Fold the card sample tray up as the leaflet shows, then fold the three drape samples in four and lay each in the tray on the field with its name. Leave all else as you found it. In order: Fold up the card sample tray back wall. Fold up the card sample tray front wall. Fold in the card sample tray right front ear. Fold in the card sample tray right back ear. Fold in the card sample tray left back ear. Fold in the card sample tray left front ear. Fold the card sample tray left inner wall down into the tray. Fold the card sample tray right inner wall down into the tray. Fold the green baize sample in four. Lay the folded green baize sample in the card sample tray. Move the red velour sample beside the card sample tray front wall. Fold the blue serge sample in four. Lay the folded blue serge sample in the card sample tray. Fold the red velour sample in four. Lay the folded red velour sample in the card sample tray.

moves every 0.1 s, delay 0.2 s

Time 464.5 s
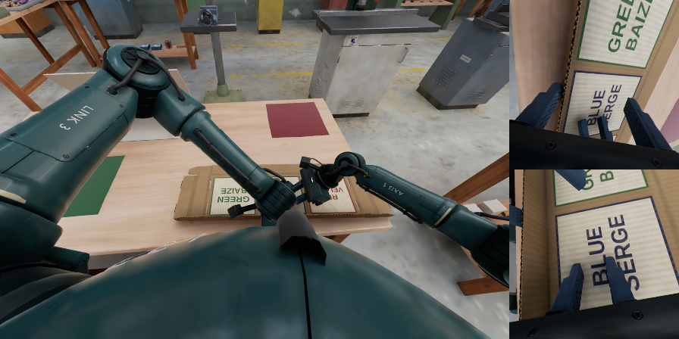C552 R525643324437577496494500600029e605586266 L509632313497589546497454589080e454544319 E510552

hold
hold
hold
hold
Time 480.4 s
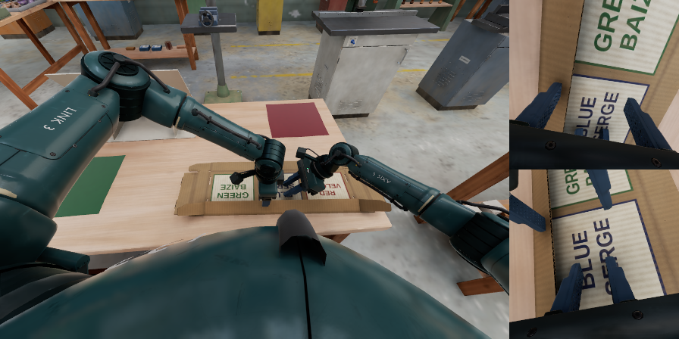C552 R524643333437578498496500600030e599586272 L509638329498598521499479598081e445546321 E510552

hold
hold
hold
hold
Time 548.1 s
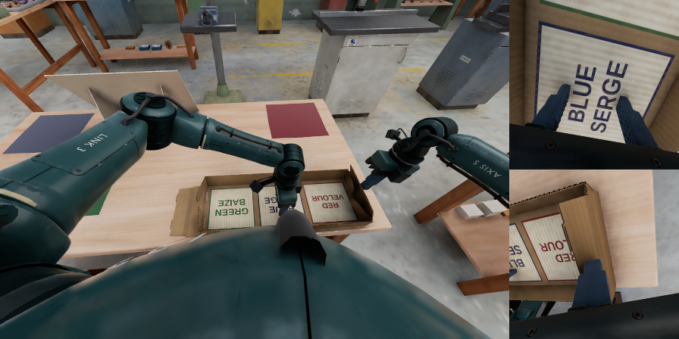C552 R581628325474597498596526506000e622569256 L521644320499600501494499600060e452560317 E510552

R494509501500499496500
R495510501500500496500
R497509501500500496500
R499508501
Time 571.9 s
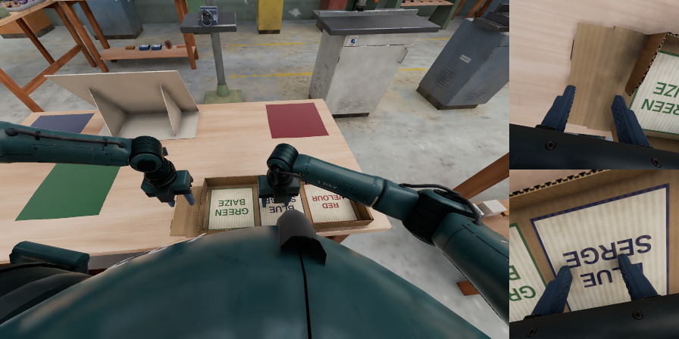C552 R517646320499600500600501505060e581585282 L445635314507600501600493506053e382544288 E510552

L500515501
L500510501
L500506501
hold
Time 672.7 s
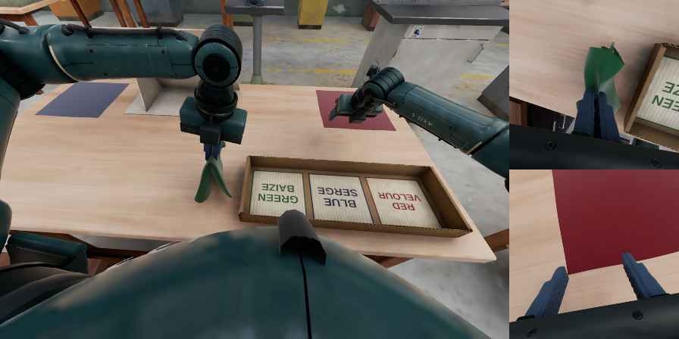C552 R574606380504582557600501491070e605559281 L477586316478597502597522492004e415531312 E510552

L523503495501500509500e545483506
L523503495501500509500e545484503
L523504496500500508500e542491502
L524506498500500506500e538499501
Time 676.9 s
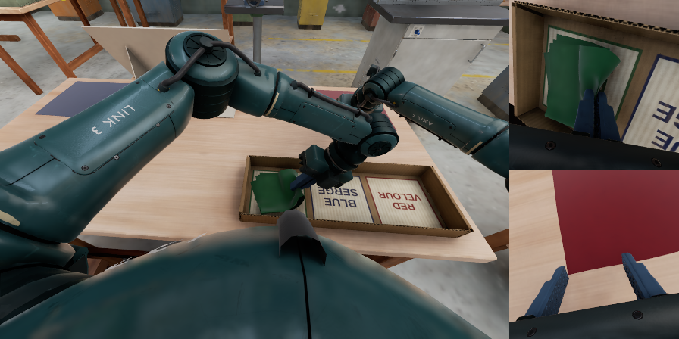C552 R574606380504582557600501491070e605559281 L526610312451587505587549493004e482537309 E510552

hold
hold
hold
L500500501500500500516
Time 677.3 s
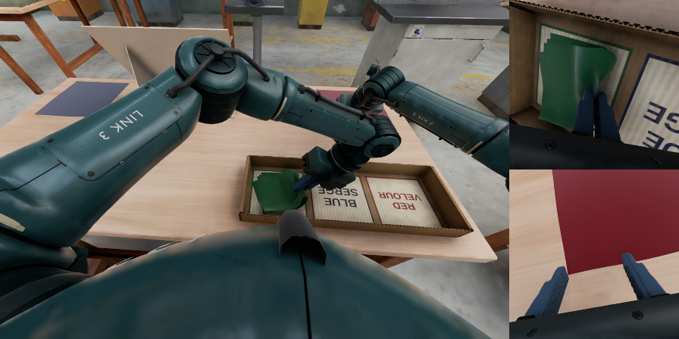C552 R574605380504582557600501491070e605559281 L528612312451587504587549493004e485538308 E510552

L500499501
hold
L500499500
L500499500
L501498500500500499500
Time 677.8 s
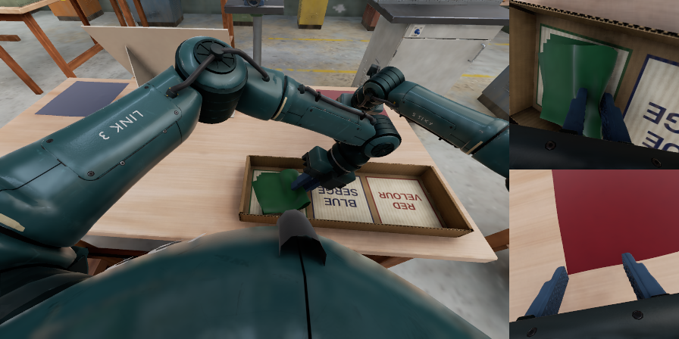C552 R574606380504582557600501491070e605559281 L528612313451587504587549493020e485538308 E510552

L504496499500500495500
L507493499499500491500
L507491500499500488500
L507491501499500488500
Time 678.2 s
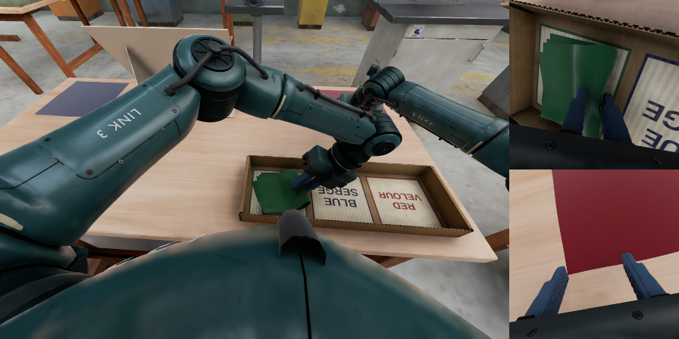C552 R574606380504582557600501491070e605559281 L528611312453588504588547493020e484537308 E510552

L507491500499500488500
L507490500499500488500
L502485500499500488500
L495480501499500488500
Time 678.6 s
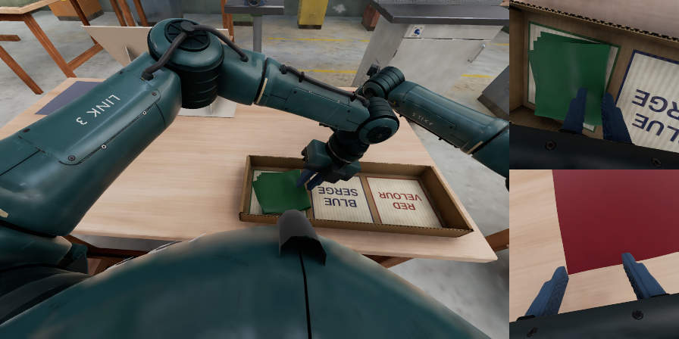C552 R574606380504582557600501491070e605559281 L531607312469595503595531492020e477534312 E510552

L492478501499500488500e467483508
L491478502499499488500e466485507
L491479501499499488500
L490480502499500489500
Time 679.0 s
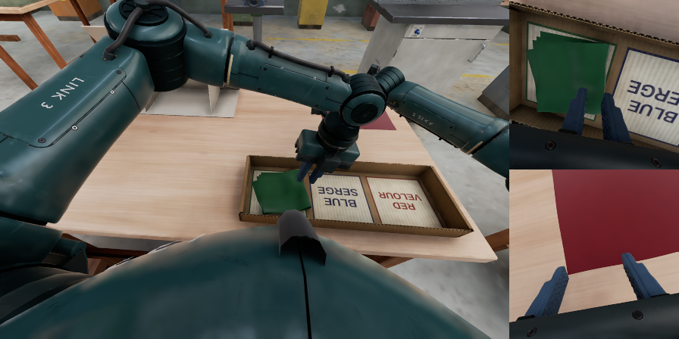C552 R574605380504582557600501491070e605559281 L530599313486599502599514492020e465528315 E510552

L485483504499500493500
L479486507
L475489508
L475489508
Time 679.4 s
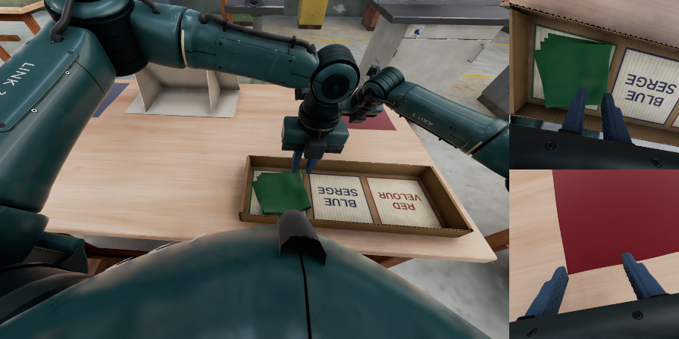C552 R574606380504582557600501491070e605559281 L526591314501600501600499493020e451525317 E510552

L475488508e475491497
L476489508
L484493505
hold
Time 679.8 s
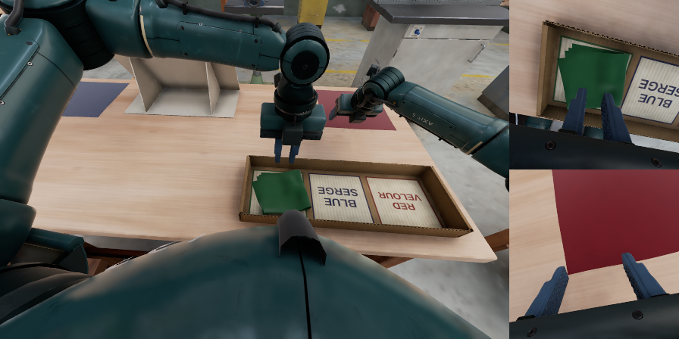C552 R574606380504582557600501491070e605559281 L515586317502600501600498493020e440523317 E510552

hold
hold
L493505499500497500530
L485511499500494500500
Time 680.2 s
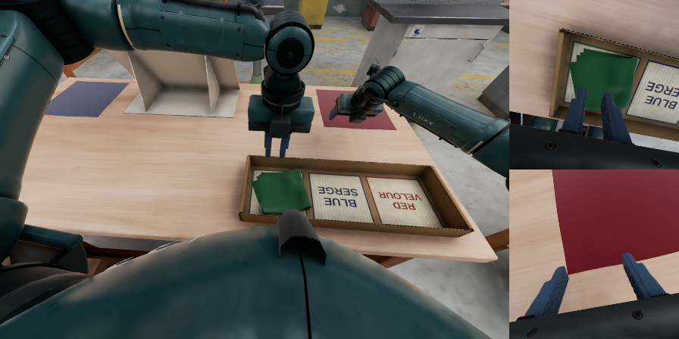C552 R574605380504582557600501491070e605559281 L511584318502600500600499493020e436521316 E510552

L481514498500493500500
L481515498500493501500
L482515497500493501500
L482515497500492500500
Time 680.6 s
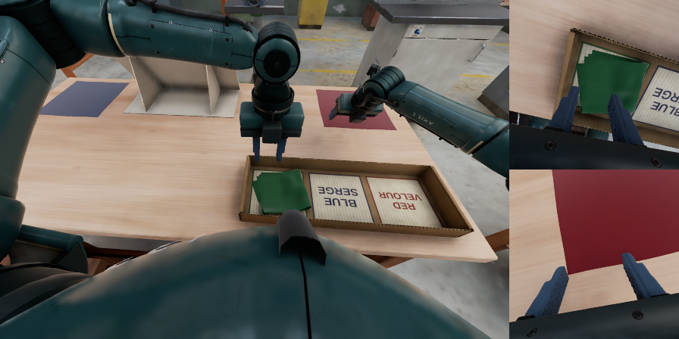C552 R574605380504582557600501491070e605559281 L506588318501600501600499499042e432523316 E510552

L481515497500492500500
L482515497500492500500
L483515497500493500500e486504497
L483516498500493500500e486502496
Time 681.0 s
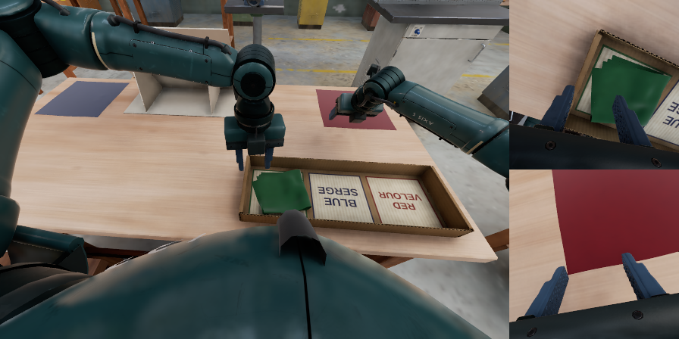C552 R574605380504582557600501491070e605559281 L499594317501600501599499511050e425526315 E510552

L489515500e492505498
L496514500
L500513501
L500513500
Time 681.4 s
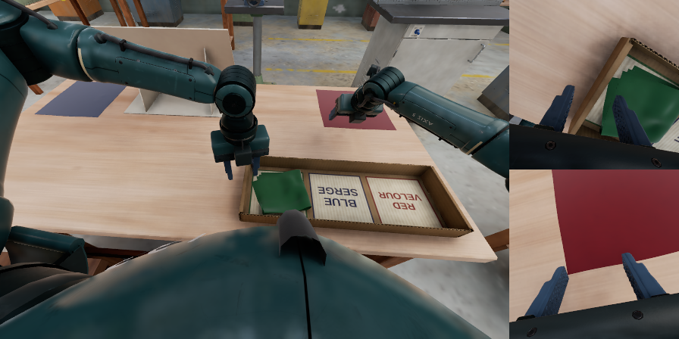C552 R574606380504582557600501491070e605559281 L493601316501600501598499519050e420528314 E510552

L499513500
L500513500
L500514500
L500513500
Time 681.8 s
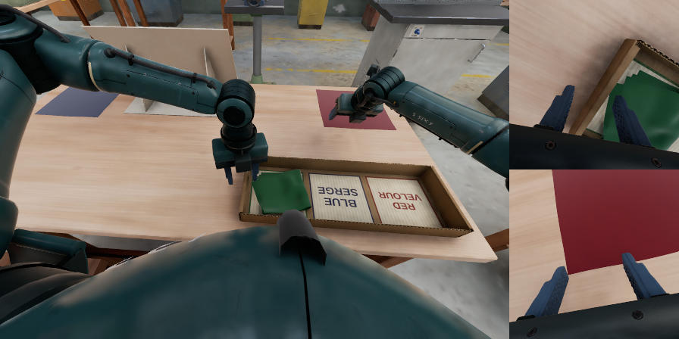C552 R574605380504582557600501491070e605559281 L492606316501600501598499519050e420531314 E510552

L499508500
hold
hold
L500500500
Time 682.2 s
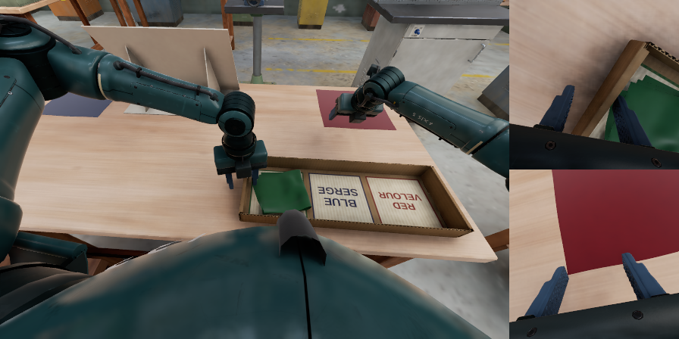C552 R574606380504582557600501491070e605559281 L492611316501600501598499519050e421534315 E510552

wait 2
L500502500500499500500
L501505500
L502507499
L502507499
L501506500
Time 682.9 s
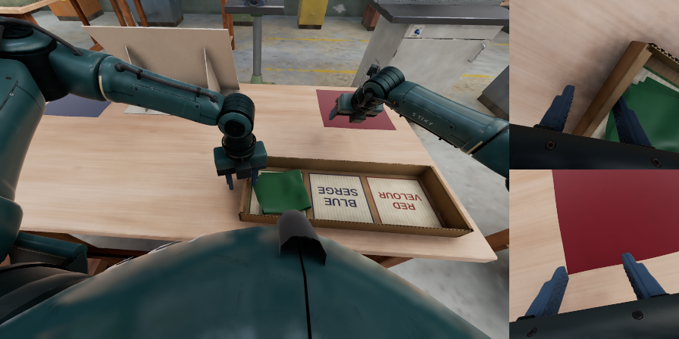C552 R574605380504582557600501491070e605559281 L492612316501600501598499520050e421535315 E510552

L500504500
hold
hold
L500502500
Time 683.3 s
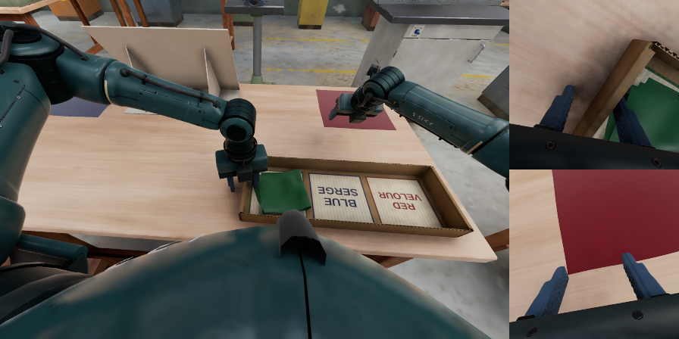C552 R574605380504582557600501491070e605559281 L493614316501600501598499520050e421536315 E510552

L500501500
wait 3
L500501501
L501501503500502501500
L501501506500504501500
L501501506500505500500
L501501506500505500500
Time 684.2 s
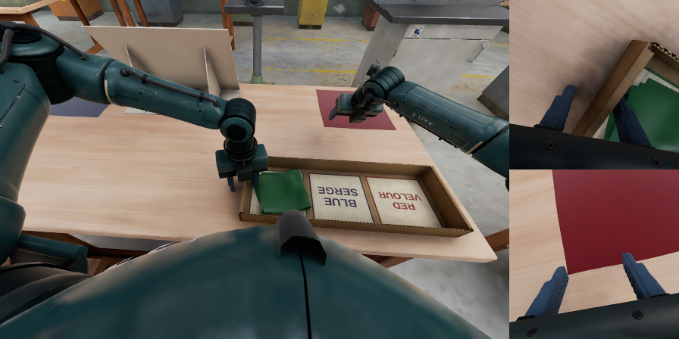C552 R574605380504582557600501491070e605559281 L493614316501600501598499519050e422536315 E510552

L501501506500505500500
L501501507500505500500
L501501506500505500500
L501501506500505501500
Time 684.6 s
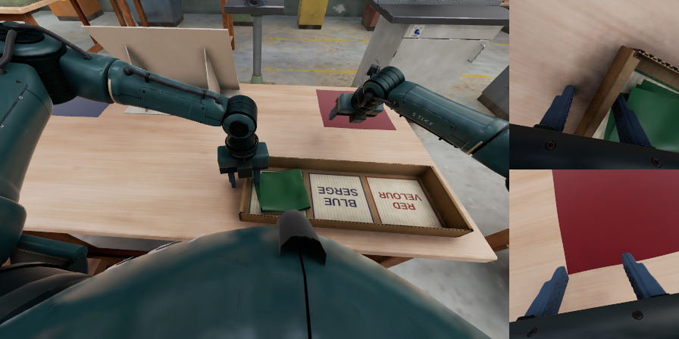C552 R574605380504582557600501491070e605559281 L493614319501600501599499512050e422536316 E510552

L501501506500505501500
L501501506500505500500
L501501506500505500500
L501501506
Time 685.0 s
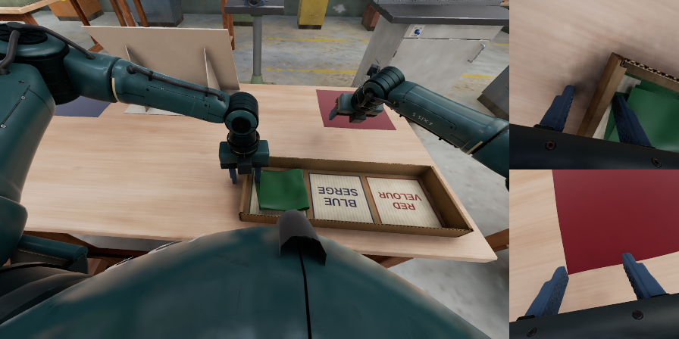C552 R574605380504582557600501491070e605559281 L494614321501600501600499505050e423536316 E510552

hold
hold
hold
hold
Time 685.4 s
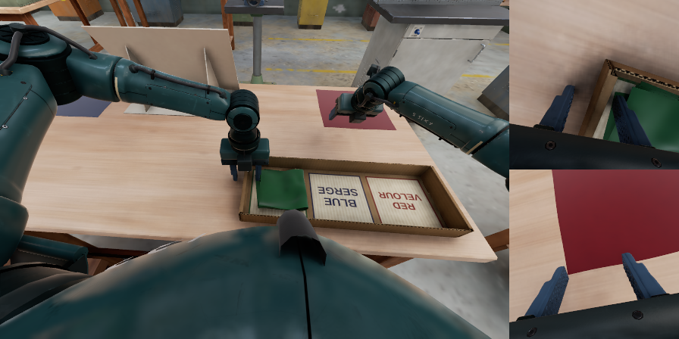C552 R574605380504582557600501491070e605559281 L494614323501600501600499500050e423536316 E510552

L500492500500501500510
L500483501
L500478501
L499479499
L499478499
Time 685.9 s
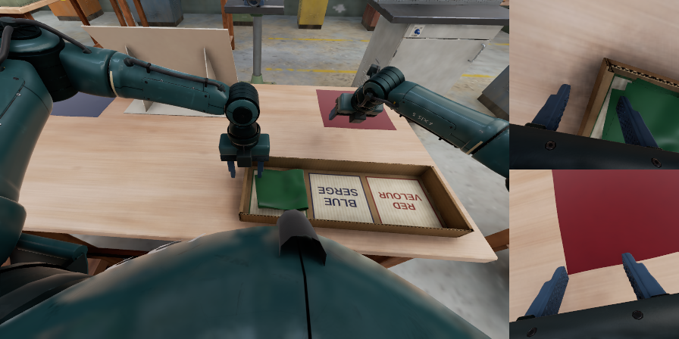C552 R574606380504582557600501491070e605559281 L494610323501600501600499499060e423535316 E510552

L502479499
L514487496500502500500
L526496491500503501500e525494506
L532500490500503501500
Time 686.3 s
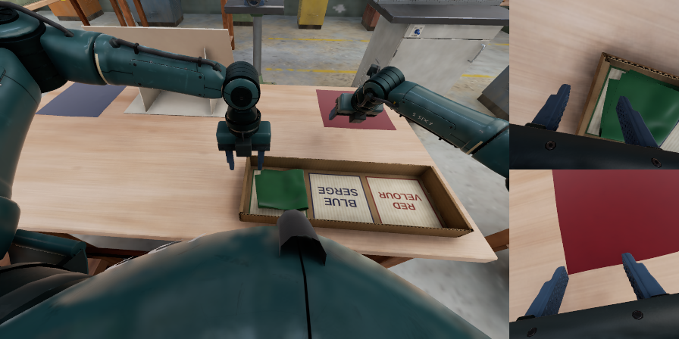C552 R574605380504582557600501491070e605559281 L495601323501600501600499499060e421531315 E510552

L532499490500503500500
L531499489500503499500
L529500489500503500500
L522505492500502500500
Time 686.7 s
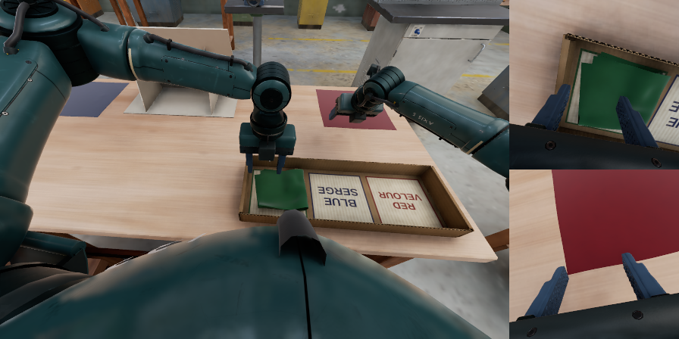C552 R574605380504582557600501491070e605559281 L508600319501600501600499494060e433530317 E510552

L514510495
L509512496
L508512496
L506512497
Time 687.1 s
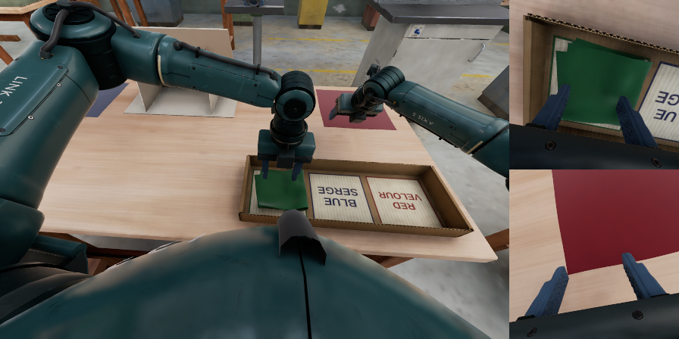C552 R574605380504582557600501491070e605558281 L516603316500600501600500492060e443531318 E510552

L502512499
L499511500e503501500
L499511500e502501500
L500510500e502504500
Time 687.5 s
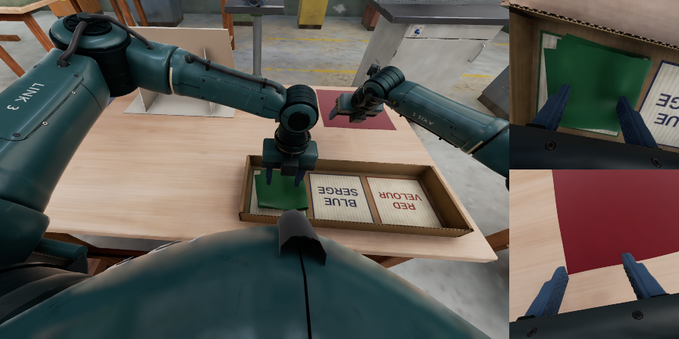C552 R574605380504582557600501491070e605558281 L518608315501600501600499492060e445534319 E510552

L500510500
L500506501
hold
L500501500
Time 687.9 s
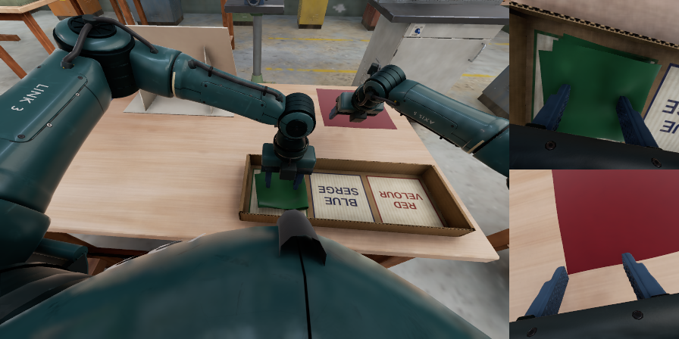C552 R574605380504582557600501491070e605558281 L518611315501600501600499492060e446535319 E510552

hold
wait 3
L500502500
L501503500500499499500
L501503500
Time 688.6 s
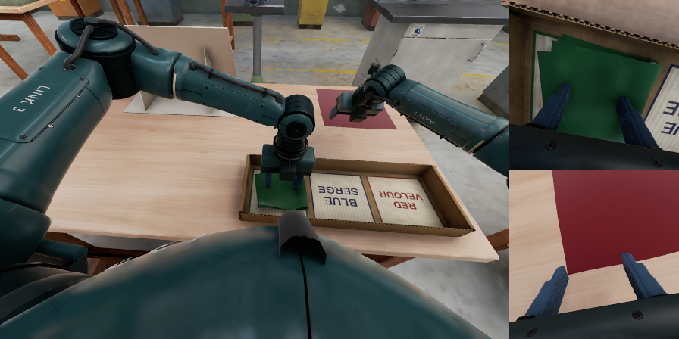C552 R574605380504582557600501491070e605558281 L518611315501600501600499492060e446535319 E510552

L500502500500500500500
hold
hold
L500502500
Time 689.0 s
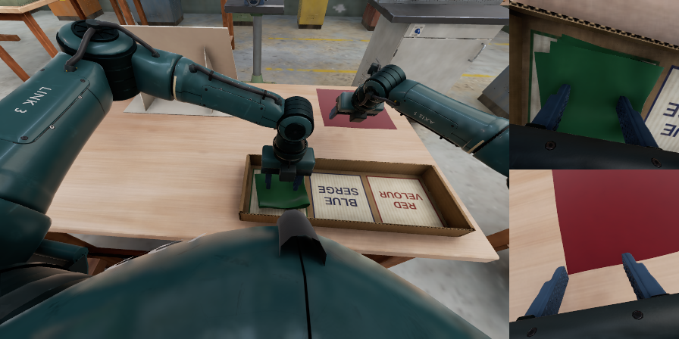C552 R574605380504582557600501491070e605558281 L518612315501600501600499492060e446536319 E510552

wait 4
L498501498
L497501497
L496501496
L496501496
L496501497
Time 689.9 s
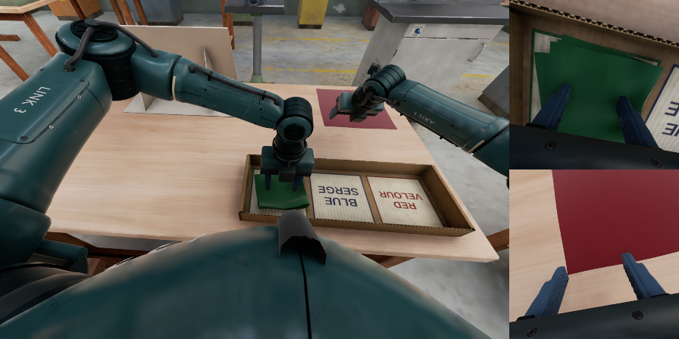C552 R574605380504582557600501491070e605558281 L517612314502600501600499492060e446536319 E510552

L496501497
hold
hold
hold
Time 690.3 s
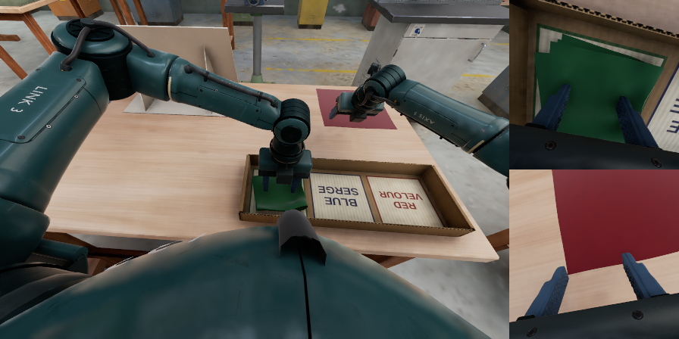C552 R574605380504582557600501491070e605558281 L516612313502600501600499492060e444536319 E510552

L499489500500500500490
L499476500
L500469501
L497470501e494481498
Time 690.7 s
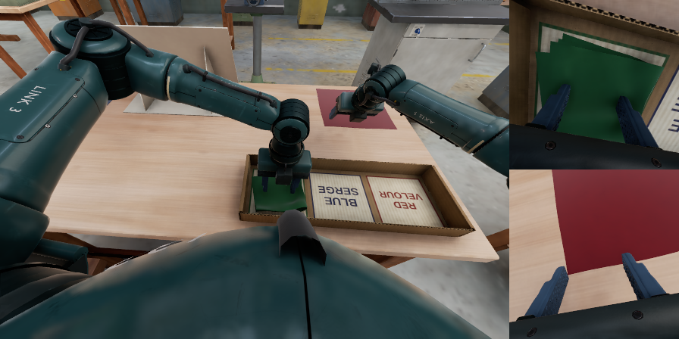C552 R574605380504582557600501491070e605558281 L516611313501600501600499492060e444535319 E510552

L484473504
L471478508
L464481511
L463481512500499500500
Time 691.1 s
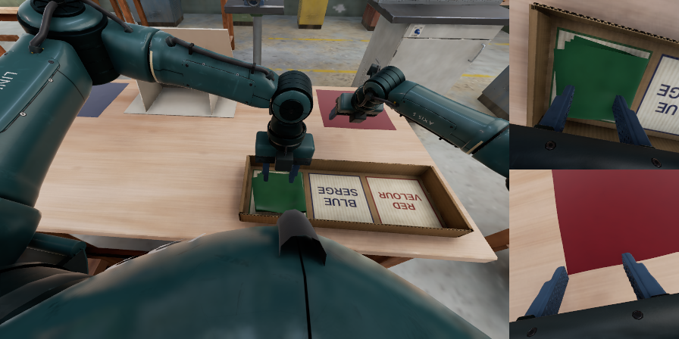C552 R574606380504582557600501491070e605559281 L513600313502600501600498492050e439529318 E510552

L458487515501496501500e458492488
L452495518502493501500e455496485
L448499519503491501500e453500482
L449499519503490501500e455502480
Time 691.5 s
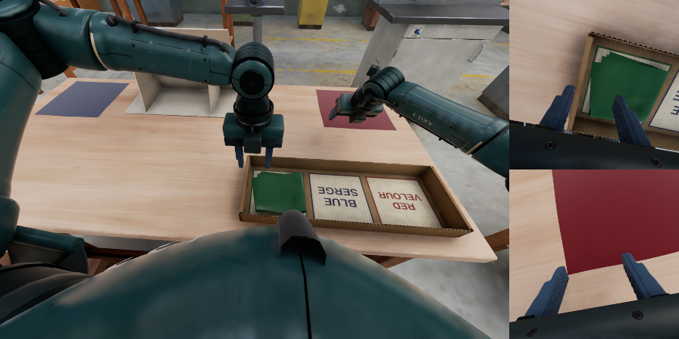C552 R574606380504582557600501491070e605559281 L497592318502600502600498495050e423525314 E510552

L448499520503490501500e457503477
L448499522503491501500e461505476
L447499522503491501500e463505474
L448499521503490501500e467506474
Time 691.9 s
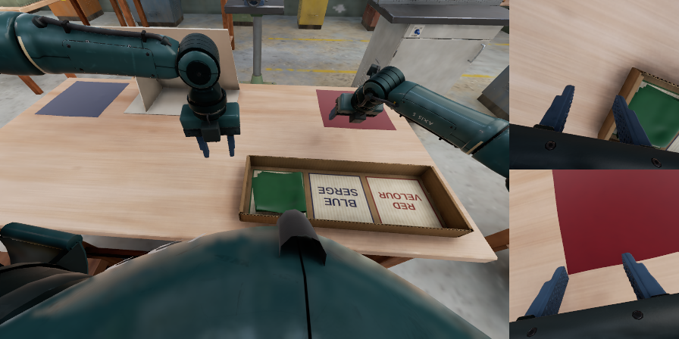C552 R574605380504582557600501491070e605559281 L476592326500600506600499508050e404526306 E510552

L447499521503490501500e469508473
L446500521503490501500e474507474
L447500520503490501500
L449500521504491501500
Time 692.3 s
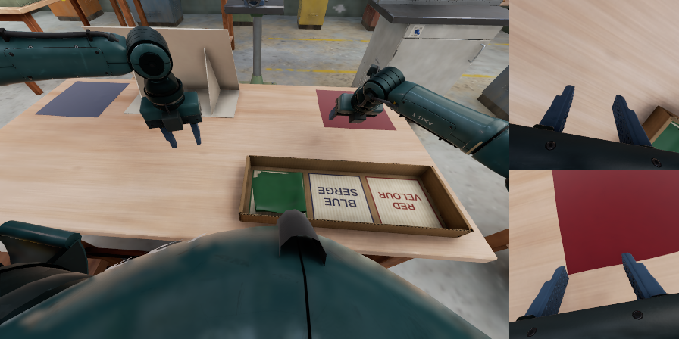C552 R574606380504582557600501491070e605559281 L454592335499599510598499522050e389529294 E510552

L452501522506493502500
L454502524508495504500
L457502524508496504500
L457503524508497504500
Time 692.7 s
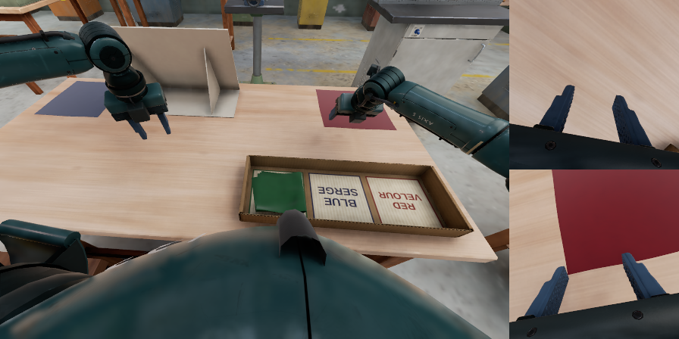C552 R574605380504582557600501491070e605559281 L432592344496599516594499534050e381532284 E510552

L458502524509497504500
L457501524509497505500e494503490
L457502524509496505500e496502493
L458503524509496504500e497501494
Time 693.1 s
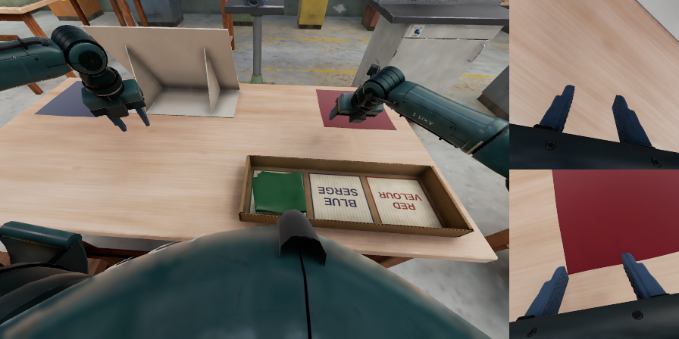C552 R574605380504582557600501491070e605559281 L414593354489596527592500538050e377535279 E510552

L457504525509497504500
L456503525509497504500
L455504526509497504500
L456503526509497504500
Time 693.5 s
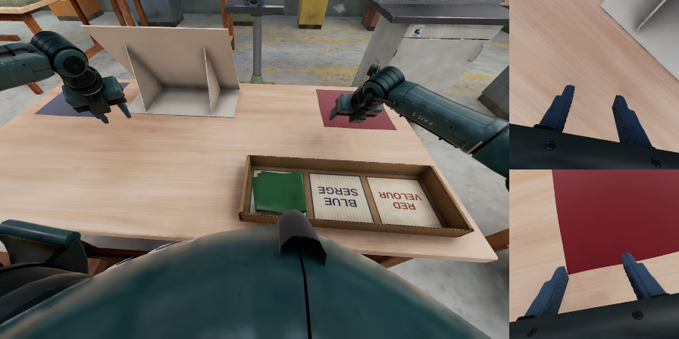C552 R574605380504582557600501491070e605559281 L396594364482591538590500543050e376536276 E510552

L456503526508496504500
L459503525508497504500
R500503502 L463507525508498504500
R500505503 L468512524508499504500
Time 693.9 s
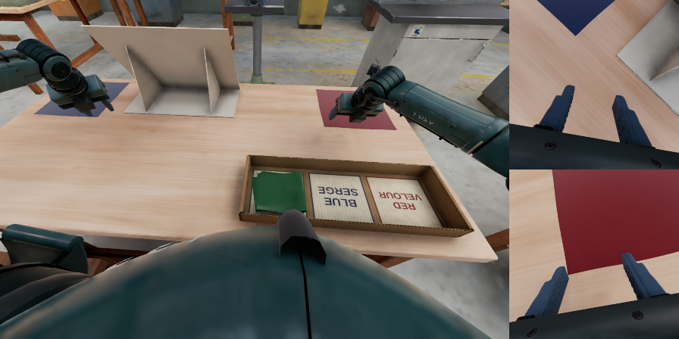C552 R574605380504582557600501491070e605558281 L377595375475585547588500547050e376537277 E510552

R500506504 L470516524507500504500e510504517
R502506504 L470517524507500504500e512505519
R502506504 L470517525507500504500
R501507504 L471517524507500504500
